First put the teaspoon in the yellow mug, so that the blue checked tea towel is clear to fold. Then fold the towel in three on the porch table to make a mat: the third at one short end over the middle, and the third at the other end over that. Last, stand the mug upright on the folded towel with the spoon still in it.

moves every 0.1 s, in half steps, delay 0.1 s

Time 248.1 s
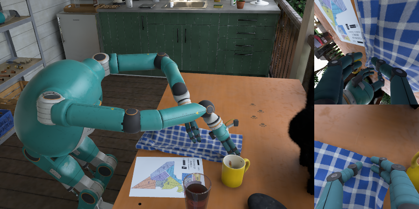C531 R571690473554583485497484401018t500482645i512517647m488517646e468637461 L536681486530565430539558571020t500519645i512482647m488481646e498635598

Rm500500501 L533510486489498494500
L525506491493498496500
L516504493495498497500i500499500
hold
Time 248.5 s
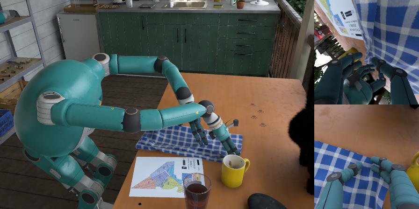C531 R571690473554583485497484401018t500482645i512517647m488517647e468637461 L541683483533560427540561568020t500520646i512482647m488481646e498638596

L503502499
hold
hold
L504504497
R500504500 L507508492
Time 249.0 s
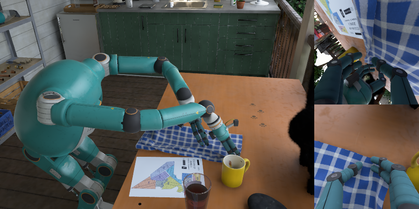C531 R571690473554583485497484401018t500482645i512517647m488517647e468637461 L542683483533560427540561568021t500520645i512482647m488481646e498639596

R500506500 L509514487
L512518486
R500508500 L512518482
L507516479e500504475
